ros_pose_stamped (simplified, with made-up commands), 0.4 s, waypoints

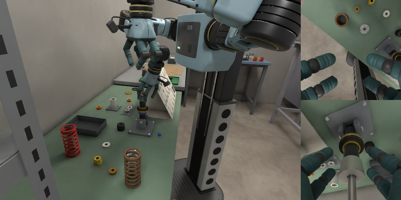R 303 -1 194, 18 -21 -96, 76 65 1, 50, tips 19 -33 131, 19 33 131, -19 33 131, -19 -33 131. L 400 260 396, 0 0 -100, 20 -98 0, 37, tips 19 26 111, 19 -26 111, -19 -26 111, -19 26 111. Base. Camera 522 731 511, -29 -87 -40, -95 30 3
right_pose: {position: {x: 0.3030, y: -0.0005, z: 0.1940}, orientation: {x: 0.416, y: 0.899, z: -0.056, w: 0.128}}
right_gripper: {position: 0.0500}
right_thumb: {thumb_x: 0.0187, thumb_y: -0.0331, thumb_z: 0.1312}
right_index: {index_x: 0.0186, index_y: 0.0331, index_z: 0.1310}
right_middle: {middle_x: -0.0186, middle_y: 0.0335, middle_z: 0.1310}
right_ring: {ring_x: -0.0186, ring_y: -0.0331, ring_z: 0.1311}
left_pose: {position: {x: 0.4003, y: 0.2599, z: 0.3955}, orientation: {x: 0.995, y: 0.102, z: 0.000, w: 0.001}}
left_gripper: {position: 0.0367}
left_thumb: {thumb_x: 0.0186, thumb_y: 0.0264, thumb_z: 0.1109}
left_index: {index_x: 0.0186, index_y: -0.0265, index_z: 0.1108}
left_middle: {middle_x: -0.0186, middle_y: -0.0262, middle_z: 0.1105}
left_ring: {ring_x: -0.0186, ring_y: 0.0260, ring_z: 0.1109}
base: {forward: 0.0000, left: 0.0000, turn_left: 0.000}

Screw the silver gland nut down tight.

right_pose: {position: {x: 0.2958, y: -0.0156, z: 0.1935}, orientation: {x: 0.015, y: 0.990, z: -0.001, w: 0.140}}
right_gripper: {position: 0.0472}
right_thumb: {thumb_x: 0.0187, thumb_y: -0.0302, thumb_z: 0.1312}
right_index: {index_x: 0.0186, index_y: 0.0302, index_z: 0.1310}
right_middle: {middle_x: -0.0186, middle_y: 0.0305, middle_z: 0.1310}
right_ring: {ring_x: -0.0186, ring_y: -0.0302, ring_z: 0.1311}
left_pose: {position: {x: 0.4003, y: 0.2597, z: 0.3956}, orientation: {x: 0.995, y: 0.102, z: 0.000, w: 0.000}}
left_gripper: {position: 0.0368}
left_thumb: {thumb_x: 0.0185, thumb_y: 0.0258, thumb_z: 0.1108}
left_index: {index_x: 0.0186, index_y: -0.0268, index_z: 0.1109}
left_middle: {middle_x: -0.0186, middle_y: -0.0266, middle_z: 0.1105}
left_ring: {ring_x: -0.0186, ring_y: 0.0263, ring_z: 0.1108}
base: {forward: 0.0001, left: -0.0002, turn_left: 0.000}
